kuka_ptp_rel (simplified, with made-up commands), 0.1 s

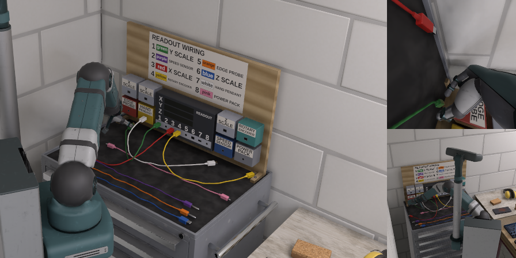R joints -62 56 78 -10 -57, 431 663 36, 67 19 -72, -25 97 2, 24, tips 12 3 125, 21 43 118, 5 40 64. Torso joints 732. Base. Camera -255 -1235 1118, 41 78 -48, 90 -43 6

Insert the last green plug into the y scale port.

PTP_REL {A1 0.01, A2 0.14, A3 -0.15, A4 0.01, A5 0.00}
GRIP(23.1)
